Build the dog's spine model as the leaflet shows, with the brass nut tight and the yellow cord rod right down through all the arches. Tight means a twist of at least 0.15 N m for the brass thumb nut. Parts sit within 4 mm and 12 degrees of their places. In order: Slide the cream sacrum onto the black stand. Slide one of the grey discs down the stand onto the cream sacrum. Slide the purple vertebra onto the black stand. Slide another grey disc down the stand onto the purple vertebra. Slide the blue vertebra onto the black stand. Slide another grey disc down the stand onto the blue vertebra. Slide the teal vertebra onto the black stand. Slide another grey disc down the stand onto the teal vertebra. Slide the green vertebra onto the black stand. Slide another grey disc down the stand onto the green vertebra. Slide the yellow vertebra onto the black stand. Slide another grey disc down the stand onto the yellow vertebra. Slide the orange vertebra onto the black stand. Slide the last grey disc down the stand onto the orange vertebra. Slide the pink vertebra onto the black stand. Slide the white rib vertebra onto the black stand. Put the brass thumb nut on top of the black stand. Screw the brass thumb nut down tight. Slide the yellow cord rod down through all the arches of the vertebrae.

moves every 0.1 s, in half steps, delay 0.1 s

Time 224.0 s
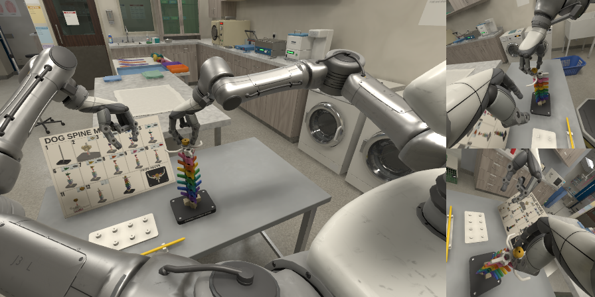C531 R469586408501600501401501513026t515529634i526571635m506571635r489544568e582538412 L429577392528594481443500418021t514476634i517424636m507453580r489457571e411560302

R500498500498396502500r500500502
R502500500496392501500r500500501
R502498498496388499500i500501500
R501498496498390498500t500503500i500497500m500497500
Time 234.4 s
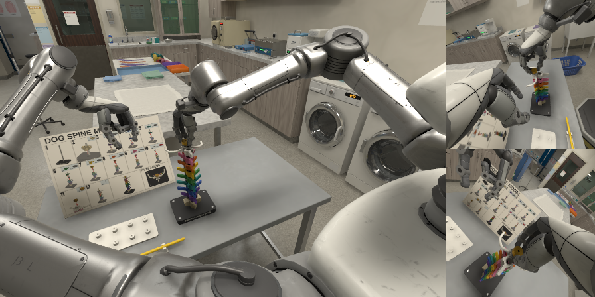C531 R470586408500600499442501582015t516536634i526569635m506564634r489547560e573520402 L429577392528594481443500418021t514476634i517424636m507453580r489457571e411560302

R498496500504616497500t501516495i499493498m500496499e391498428
R498496502504614497500t500501500i501500500m499500500
Rt500501500i501501500m500501500
R500498502502478500500t500501499i500502500m500502500
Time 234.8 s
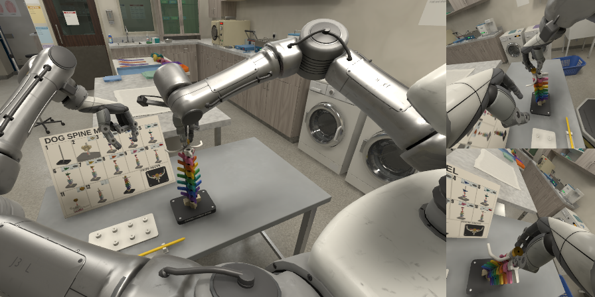C531 R469586408500600499528501596018t516533635i526569635m505565634r489547560e551519387 L429577392528594481443500418021t514476634i517424636m507453580r489457571e411560302

R502498502500412500500i500502500e568490546
R506496499500388500500t500502499i500502500m500500499
R506496497500384502500t500501499i500502500m500502500
R502496498500384502500t500501499i500501500e591528562
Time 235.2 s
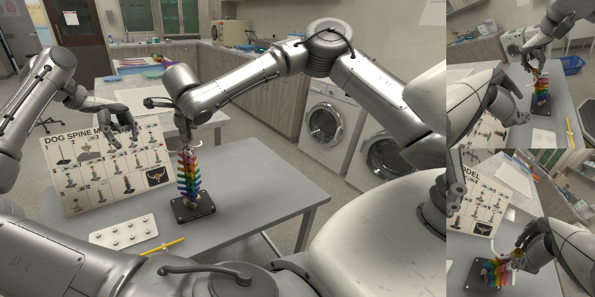C531 R469586408501600500479501598022t515531634i526571635m506567634r489547560e562518395 L429577392528594481443500418021t514476634i517424636m507453580r489457571e411560302

R502498500498384502500t500501499i500499500
R502496500498386502500i500498500
R502496502498390502500i500498500
R502496500498394502500
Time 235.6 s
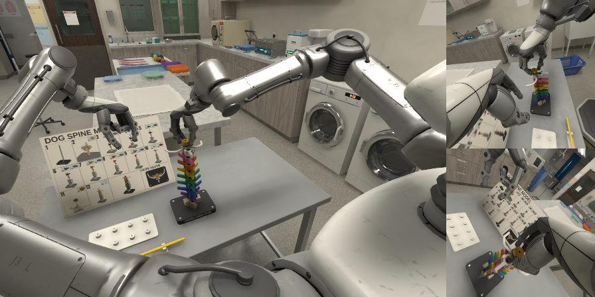C531 R469586408502600501409501541022t516532633i526570635m506569634r489547560e581526408 L429578392528594481443500418021t514476634i517424636m507453580r489457571e411560301

R500496500498398502500t500500501e498584529
R500496498498396502500e468616525
R502498500496392503500
R502498502496388501500
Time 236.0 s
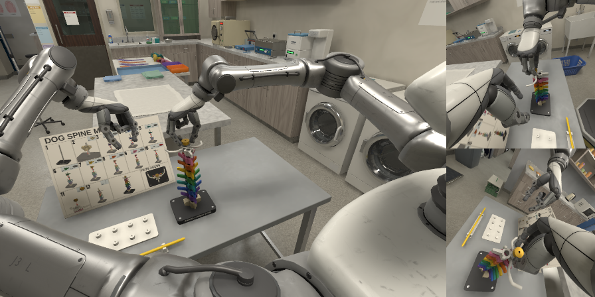C531 R469586408501600502403501477022t515531634i526570635m506569634r489547560e580540412 L429577392528594481443500418021t514476634i517424636m507453580r489457571e411560301

R502498498498388500500t500501500i500502501m501500501r500497511
R501498496498394498500t501503500m501497501
R501498496500402498500r500498508
R505498493500430498500t501515495i498492497m500494497r500500501
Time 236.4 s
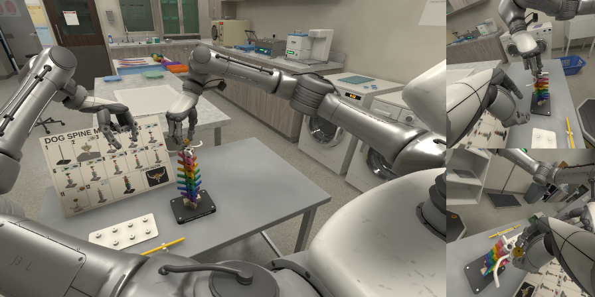C531 R469586409499600501448500414021t516533634i526572636m506569635r489544569e561550406 L429578392528594481443500418021t514476634i517424636m507453580r489457571e411560301

R507500493500466498500t503529488i497484495m499488493r500500497
Rt505538481i497480493m499484491
R509498494t504537481r500500497
Rt504537482i498479493r500500497
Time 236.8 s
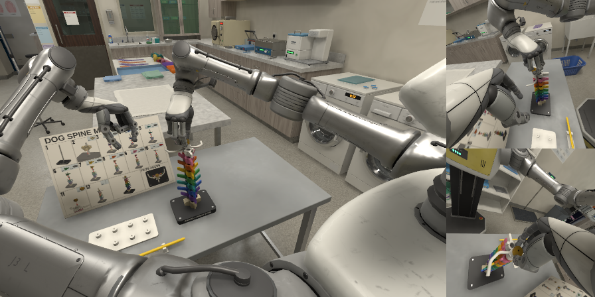C531 R468586409499600500477500403015t516537633i525570635m506565633r489544568e548549397 L429578392528594481443500418021t514476634i517424636m507453580r489457571e411560302

Rt504537482r500500497
R507496493500524500500t504536482m500485493r500500497e528496522
R507496495500564500500t503534483i497482493m500487494r500501497e584500559
R509498494500592500500t502530487i496484495m501492497r500501497e614494569
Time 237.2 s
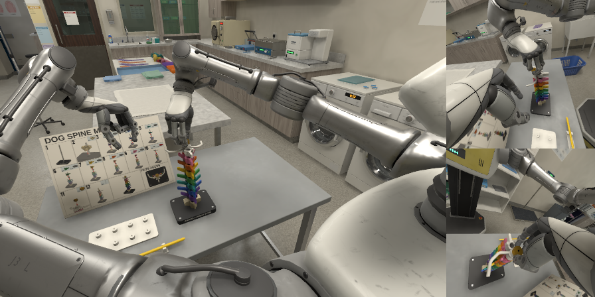C531 R468586409500600501465501406013t516537633i527569635m505563633r489544564e556548403 L429578392528594481443500418021t514476634i517424636m507453580r489457571e411560301

R509498494498606502500t502527489i496485495m501494498
R507498493498610502500t501525490i497486496m501494498r500501498
R505498491498610502500t501523491m501495498
R503498491499606504500t501522492i498487496r499501499e555426499
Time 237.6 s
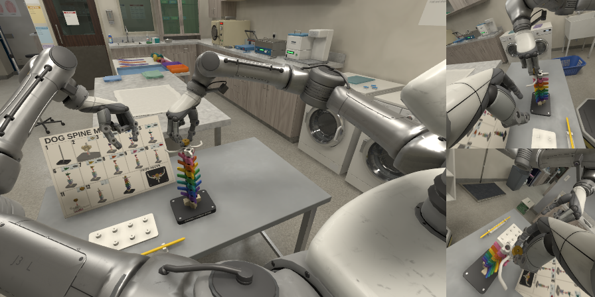C531 R469586409501600501415502448014t516537633i526570635m506564634r489545561e574543411 L429577392528594481443500418021t514476634i517424636m507453580r489457571e411560301

R503498491499602504500t501521492i497488496m500496498e532424487
R503498491500600502500t501521492e505436479
R501498492500604502500t501522491r500501500e478448473
R497498494500608502500t501526489i498485495m500493497e454456465
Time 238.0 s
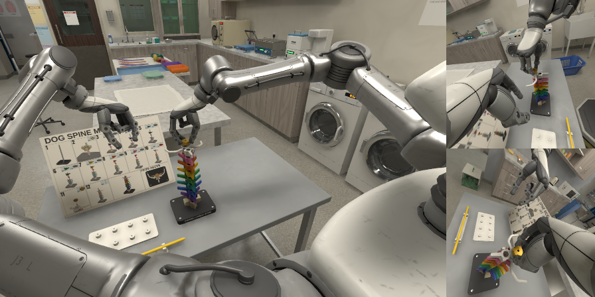C531 R470586409501600500405501530015t516536633i526570635m506564633r488546560e582525408 L429577392528594481443500418021t514476634i517424636m507453580r489457571e411560301

R497498494502612502500t502529488i498484495m500492497
R495498497502614500500t502531486i497483494
R496498499502616500500t502531486e399476439
R496498499502616500500t502527489i497487496m500495498
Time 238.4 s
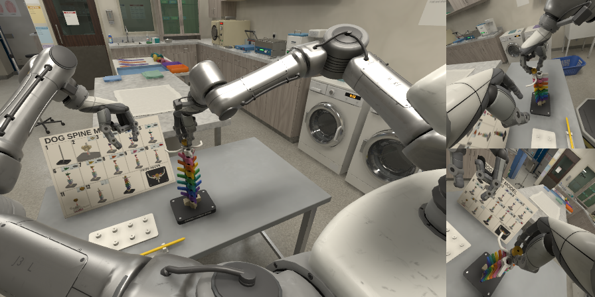C531 R470586408500600499447501585014t516536633i526569635m506563633r489547560e572520401 L429577392528594481443500418021t514476634i517424636m507453580r489457571e411560302

R496496501504616497500t500512496i499495498m500498499
R496496503504610497500t500501500i501500500m500501500e394518430
R498498502502540500500t500501500i501501500
R498498502502452500500t500502499i501502500m500501500
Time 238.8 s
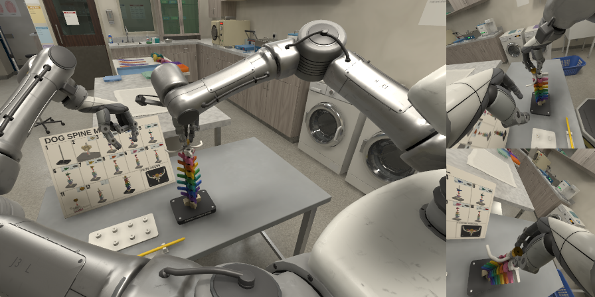C531 R469586408500600499526501596017t516533634i526569634m505563633r489547560e551519387 L429577392528594481443500418021t514476634i517424636m507453580r489457571e411560302

R504498501502400500500t500501499i500502500m500500499e578494554
R506496499500386500500t500501499i500503500m500501499
R504496497500384500500e593518562
R502496498498384502500i500501500
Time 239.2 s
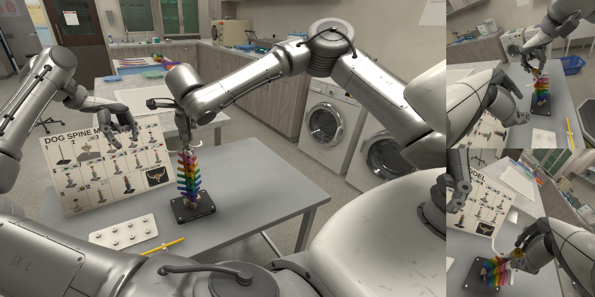C531 R469586408502600500463501593022t515531634i527572635m505566633r489547560e569519399 L429577392528594481443500418021t514476634i517424636m507453580r489457571e411560302

R502498498498386502500t500501499i500499500e580542554
R502496500498386502500i500498500
R502496500498390502500
R502496500499396504500m501500500
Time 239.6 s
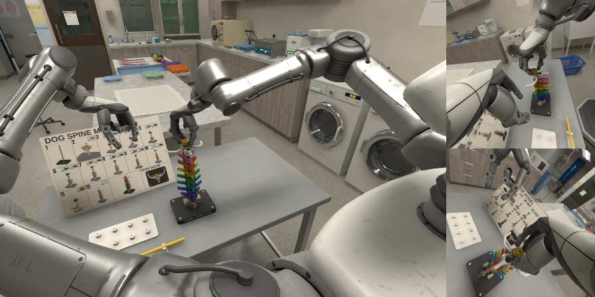C531 R469586408502600501406502535021t516532633i527571635m505568633r489547560e582527408 L429577392528594481443500418021t514476634i517424636m507453580r489457571e411560301

R500496498498398502500e491598530
R500496500498396502500e457618523
R502498502496390501500m500499500
R502498500496388501500t500500501
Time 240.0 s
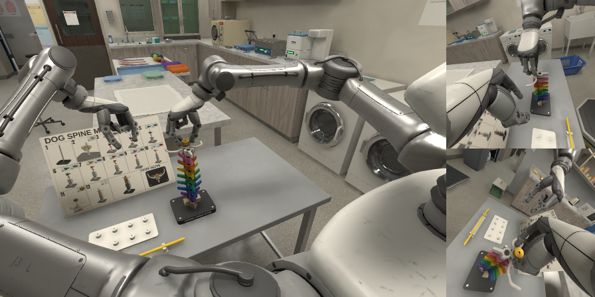C531 R469586409500600502408501462022t516532633i527571635m506568633r489547560e576546412 L429577392528594481443500418021t514476634i517424636m507453580r489457571e411560301

R501498496498390498500t500501500i499499500m501502501r501497511
R503498495500398498500t501517495i497491498m500494498r501497509
R503498495500408498500t503532487i497483495m500487495r500499503
R505498495500440498500t504535484i497480493m499484493r500500497
